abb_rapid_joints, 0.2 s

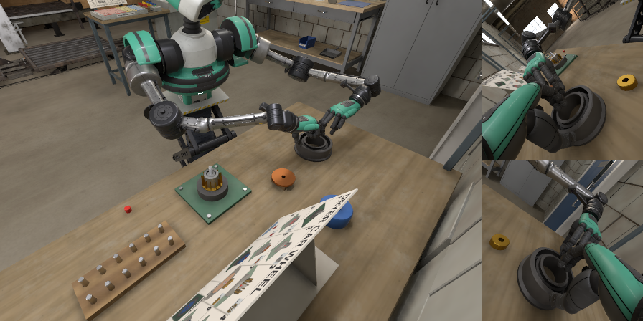R joints 78 8 -72 70 96 -47 -40, 533 192 933, 8 34 -94, 6 94 34, 46, tips 15 17 124, 24 77 125, 6 77 125, -10 40 66, -21 39 60. L joints 62 47 -34 60 113 -99 -88, 541 295 932, 2 -34 -94, 10 94 -34, 46, tips 15 -16 125, 23 -77 126, 7 -77 126, -10 -40 66, -21 -39 60. Torso joints 230. Base. Camera 985 -397 1471, -61 41 -68, 55 83 0
T_ROB_R: MoveAbsJ [78.1,8.2,-72.0,70.5,96.3,-46.6,-40.0], vmax, fine, tool0;
T_ROB_R: g_MoveTo 45.5;
T_ROB_R: Set_thumb [15.2,16.5,124.2];
T_ROB_R: Set_index [23.9,77.2,125.3];
T_ROB_R: Set_middle [5.9,76.8,124.8];
T_ROB_R: Set_ring [-9.8,40.1,66.5];
T_ROB_R: Set_little [-21.5,39.0,59.8];
T_ROB_L: MoveAbsJ [62.0,46.8,-34.1,60.0,113.0,-99.2,-88.0], vmax, fine, tool0;
T_ROB_L: g_MoveTo 45.9;
T_ROB_L: Set_thumb [15.0,-16.3,124.6];
T_ROB_L: Set_index [23.5,-77.4,125.6];
T_ROB_L: Set_middle [6.5,-77.1,125.6];
T_ROB_L: Set_ring [-10.2,-40.3,65.9];
T_ROB_L: Set_little [-21.1,-39.3,59.6];
Set_torso [229.9];
Set_base [0.0,0.0,0.0];

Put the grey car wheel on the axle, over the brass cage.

T_ROB_R: MoveAbsJ [77.7,8.3,-72.1,70.5,96.2,-46.4,-40.3], vmax, fine, tool0;
T_ROB_R: g_MoveTo 45.6;
T_ROB_R: Set_thumb [15.3,16.4,124.2];
T_ROB_R: Set_middle [5.8,76.7,125.0];
T_ROB_R: Set_ring [-9.8,40.5,66.3];
T_ROB_R: Set_little [-21.5,39.1,59.2];
T_ROB_L: MoveAbsJ [61.5,46.7,-34.1,60.0,112.9,-98.8,-88.4], vmax, fine, tool0;
T_ROB_L: g_MoveTo 46.0;
T_ROB_L: Set_thumb [15.3,-16.8,124.9];
T_ROB_L: Set_index [23.4,-77.0,125.8];
T_ROB_L: Set_middle [6.5,-77.3,125.7];
T_ROB_L: Set_little [-21.0,-39.5,59.5];
